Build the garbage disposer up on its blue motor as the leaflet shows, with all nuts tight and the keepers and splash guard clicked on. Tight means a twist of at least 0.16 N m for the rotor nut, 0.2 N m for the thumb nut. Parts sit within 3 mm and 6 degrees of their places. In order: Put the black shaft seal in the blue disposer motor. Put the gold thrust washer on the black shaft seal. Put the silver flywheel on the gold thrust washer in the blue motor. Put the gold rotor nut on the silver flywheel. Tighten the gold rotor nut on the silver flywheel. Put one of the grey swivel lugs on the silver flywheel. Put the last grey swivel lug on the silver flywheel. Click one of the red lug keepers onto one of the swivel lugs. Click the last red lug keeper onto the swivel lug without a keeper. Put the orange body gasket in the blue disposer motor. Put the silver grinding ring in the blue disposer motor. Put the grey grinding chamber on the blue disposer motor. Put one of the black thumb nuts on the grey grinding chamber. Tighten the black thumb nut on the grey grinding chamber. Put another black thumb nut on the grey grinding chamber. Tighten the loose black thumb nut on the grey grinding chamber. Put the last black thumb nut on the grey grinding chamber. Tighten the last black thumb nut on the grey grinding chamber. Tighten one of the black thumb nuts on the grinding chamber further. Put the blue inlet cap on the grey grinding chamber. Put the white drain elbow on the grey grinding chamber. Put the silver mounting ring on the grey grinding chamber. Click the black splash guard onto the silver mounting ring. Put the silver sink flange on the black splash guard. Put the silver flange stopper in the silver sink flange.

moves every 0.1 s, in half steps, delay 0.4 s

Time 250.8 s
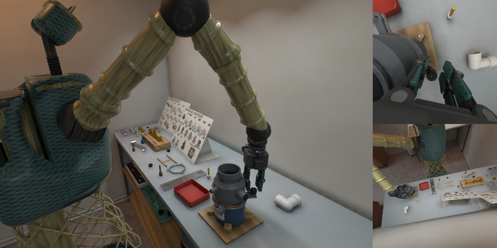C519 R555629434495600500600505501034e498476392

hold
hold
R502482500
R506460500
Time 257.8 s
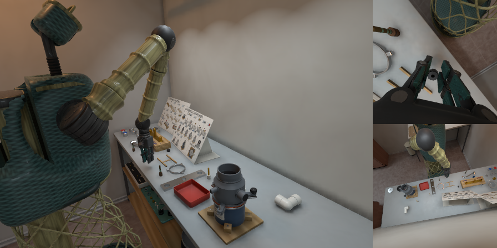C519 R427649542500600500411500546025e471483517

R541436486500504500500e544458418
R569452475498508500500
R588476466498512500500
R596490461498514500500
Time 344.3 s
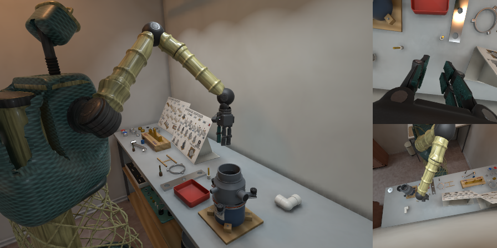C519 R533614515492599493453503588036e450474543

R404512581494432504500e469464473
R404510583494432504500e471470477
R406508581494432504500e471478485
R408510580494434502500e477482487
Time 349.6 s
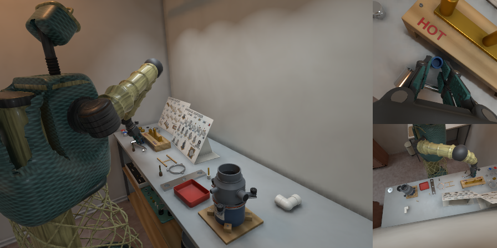C519 R394654636528590534577500437025e447516567

R536446418464512534500e627496438
R543478398454516542500e651540435
R545492390450516546500e659566426
R545494390450516548500e654584419
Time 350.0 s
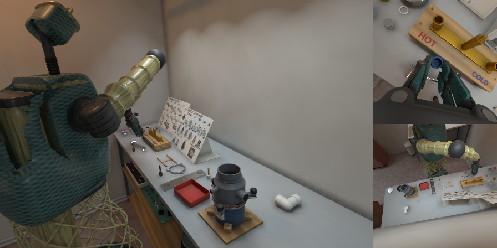C519 R397635630521594525576500435025e459504559

R545496388454516550500e644590409
R547498388456516550500e633600402
R547504392456516552500e621608394
R545518396459516554500e605618393
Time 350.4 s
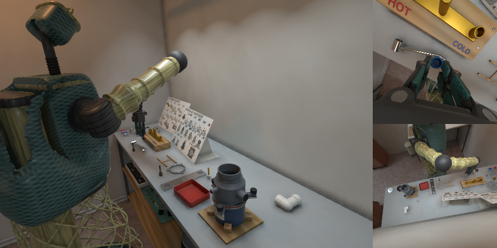C519 R406631607490599491567500426025e491515543

R532554420468512542500e572616420
R520588449481508525500e536604458
R507594476489504513500e510578492
R502576492
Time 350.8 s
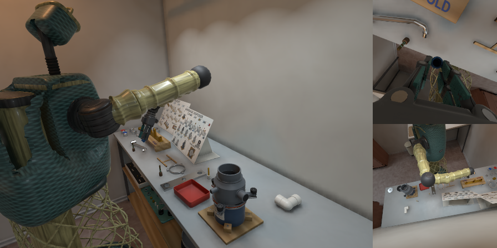C519 R415631587457585469559501419025e512531526

R500552498
R498538498502500498500
R498518502e498516502
hold
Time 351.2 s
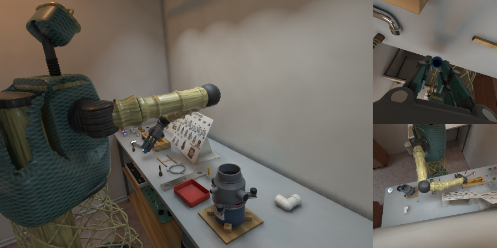C519 R419649577441571462554500416025e521554516

hold
hold
R498500500500500500514
R498500500500500500509
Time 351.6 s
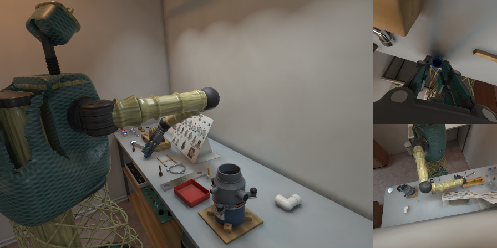C519 R419655577442572462554500416025e520557517

hold
hold
hold
R498500498508500490500
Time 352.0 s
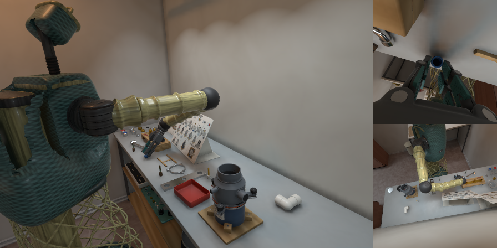C519 R418655577442572462554500416035e520557517

R494502496515500477500
R490504494519500473500
R490506494519500471500e477436527
R494506494517500471500e471434531
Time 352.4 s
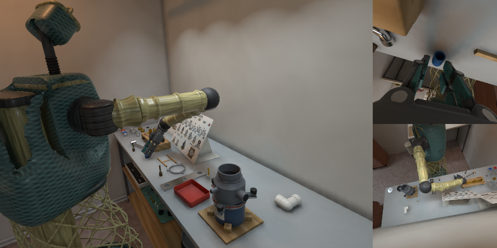C519 R418655577444574464554500416034e520555518

R494506496519500471500
R492506496519500471500e460428540
R492508496519500471500e454434542
R494510498519500471500
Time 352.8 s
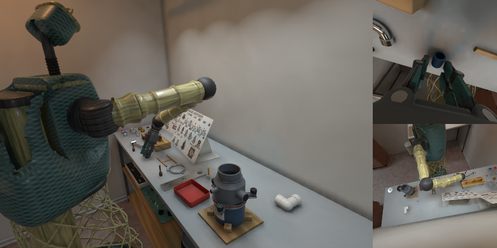C519 R417657576461589475555500416034e516541523

R496510498519500471500
R496508498519500471500
R496508498517500473500
R498504498509500482500
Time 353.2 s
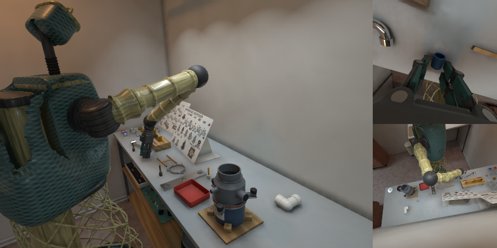C519 R415658575479597487554500416034e509530530

R500500500504500492500
hold
hold
R498500500500500500480
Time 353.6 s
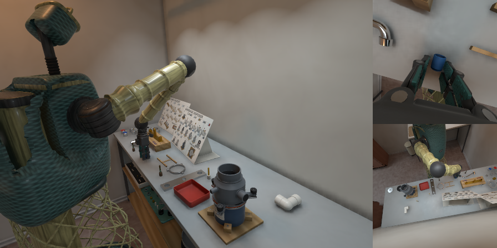C519 R415660575499600499554500416034e492516542

hold
R500500500
hold
hold
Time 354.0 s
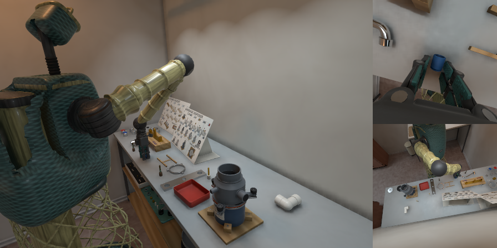C519 R414660575500600500554500416030e491516543

hold
R500482500e508492490
R500462500
R500438500
R500422502e508444466
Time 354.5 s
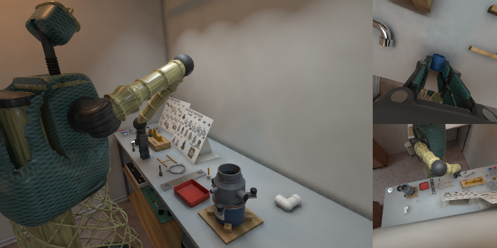C519 R415660575500600500554500416024e491516543

R500422502e512450463
R500438500e509460470
R500454500
R500470500
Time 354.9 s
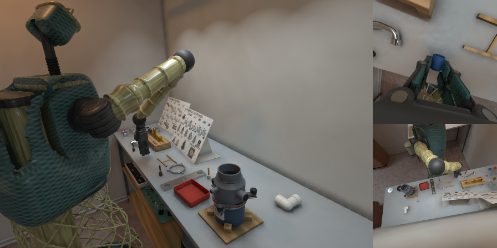C519 R415648575500600500554500416024e493507537

R498486500
R500496500
hold
hold
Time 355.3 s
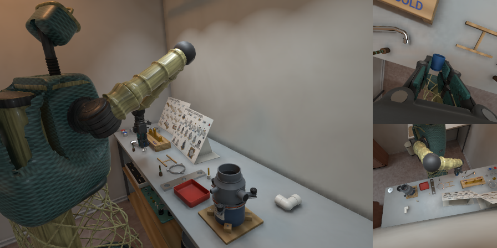C519 R415637575500600500554500416024e494500532

hold
B500500493
B500500481
B500500467
R502498498 B500500454
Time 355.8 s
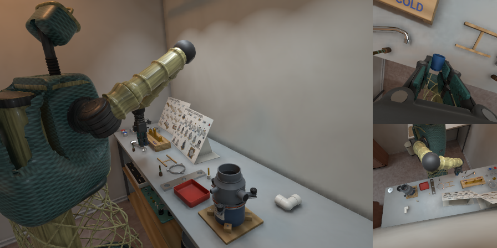C519 R415636575500600500554500416024e494499531

R502500498 B500500443
R502500498 B500500435
B500500430
B500500427
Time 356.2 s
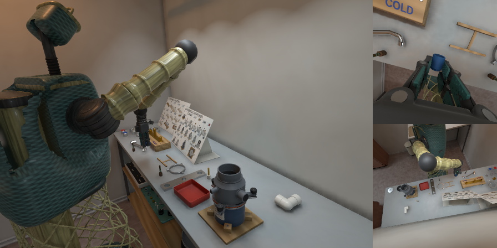C519 R423636570500600500548500412024e499499518

B500500426
B500500430
B500500437
B500500444
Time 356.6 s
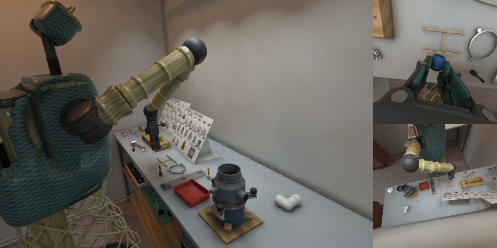C519 R443636554500600500530500405024e508499486

B500500456
B500500469
R498500504 B500500482
hold
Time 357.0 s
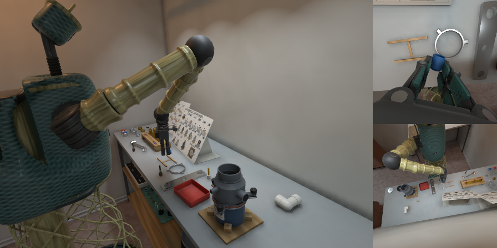C519 R459636534500600500510500400024e509499456

hold
hold
hold
B500500500
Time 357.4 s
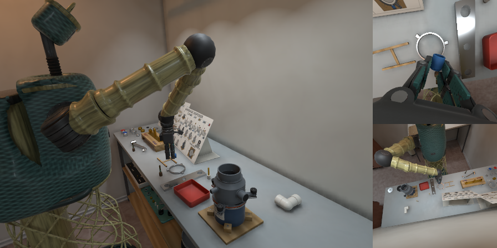C519 R465636525500600500501500400024e508499446

Re479468521
Re454436546
Re443426557
Re437428561
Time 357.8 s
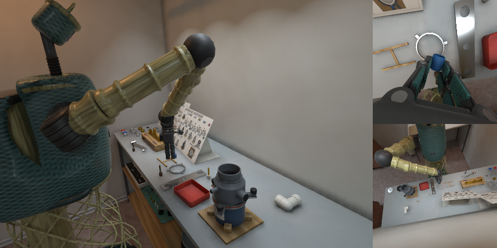C519 R464636525500600500501500400024e508499446

Re435434561
Re433442559
Re433450557
Re433456555
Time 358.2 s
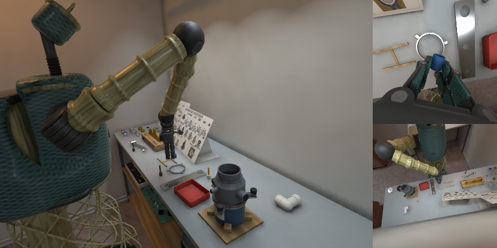C519 R464636525500600500501500400024e497484458

Re436462553
Re440470549
Re444474545
Re448480541
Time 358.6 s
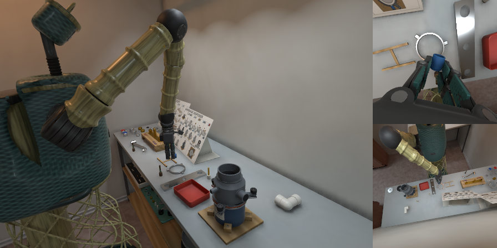C519 R464636525500600500501500400024e482473471

Re454484536
Re457488532
Re461490530
Re471494521
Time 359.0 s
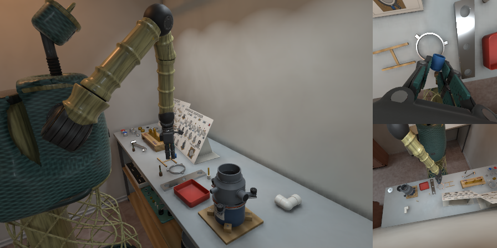C519 R465636525500600500501500400024e472468478

hold
hold
hold
R515498475500496500500
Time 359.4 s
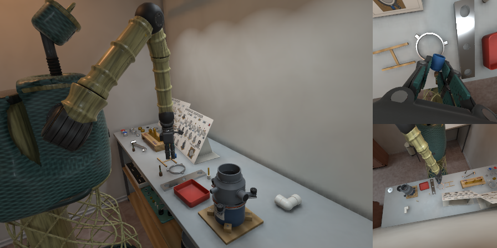C519 R464636525500600500502500400024e461465487

R532494450500492500500
R545490430500490500500
R552490415500490500500
R558490407500488500500e546488416
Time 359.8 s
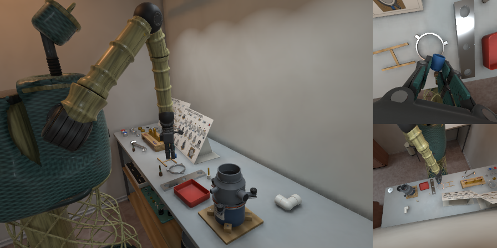C519 R466636523500600500503500400024e462464486

R559488403498486500500e548490406
R559488403498486500500e540492404
R558490407498488498500e536494404
R556490409498488498500
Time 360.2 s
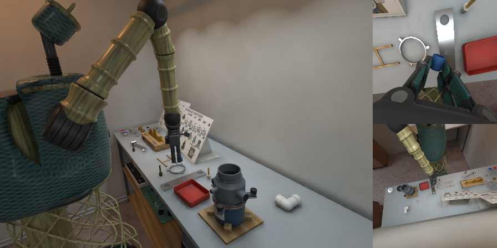C519 R477634506500600501511501401024e471462470

R556488409498488498500
R548490422500488498500
R539492440498492500500
R528494459498494500500e511506439
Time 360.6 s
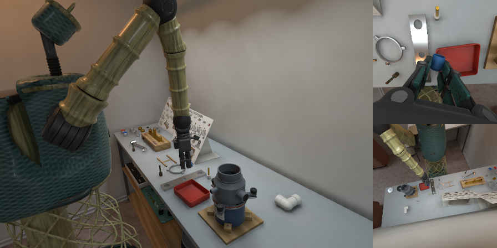C519 R490632485500600500521500402024e480461447

R519496475e506502462
R507498488498498498500e501500488
R502498498
hold
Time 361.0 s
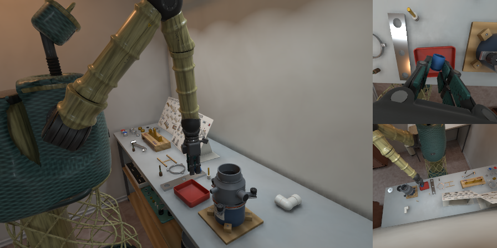C519 R498630471500600500528501404024e484461428

hold
Re498498504
Re491492522
Re484488541
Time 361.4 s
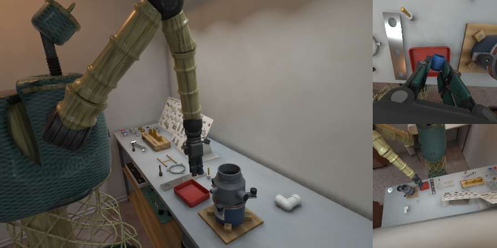C519 R499630469500600499529499404024e484461426

Re480486547
Re480488545
Re484490539
Re487494531
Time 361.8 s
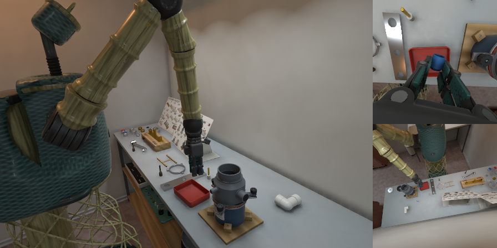C519 R500630469500600500528500404024e482460431

hold
hold
hold
R501488480500498500500
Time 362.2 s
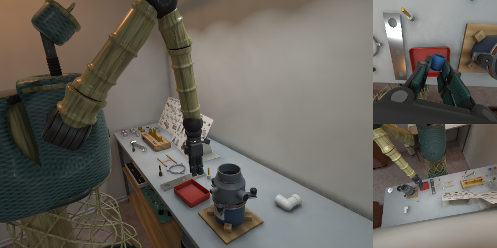C519 R499630469500600500528500404024e479458439

R500474458500494500500
R501462436502492500500
R504456420500490500500
R504452416500490500500
